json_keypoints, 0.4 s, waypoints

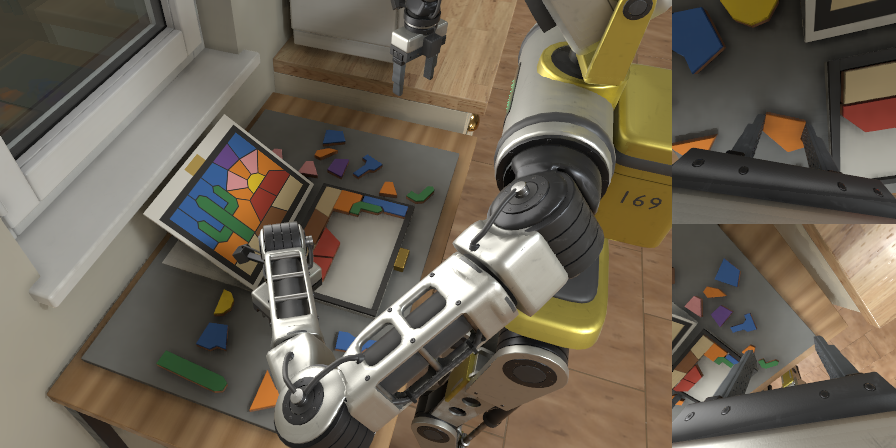R 300 -329 201, 0 0 -100, -50 -87 0, 81. L 367 197 30, 0 0 -100, -41 -91 0, 52. Base. Camera 132 637 839, 22 -63 -75, -94 -33 0
{"right": {"points": [300.2, -329.5, 321.2, 325.2, -285.4, 201.3, 274.5, -372.8, 201.1]}, "left": {"points": [367.1, 197.1, 149.8, 352.4, 163.8, 29.9, 382.0, 229.6, 29.8]}, "base": [0.0, 0.0, 0.000]}

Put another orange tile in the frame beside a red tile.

{"left": {"points": [366.1, 191.9, 167.2, 352.0, 160.8, 47.1, 381.0, 223.5, 47.3]}, "base": [-0.1, 0.0, 0.000]}
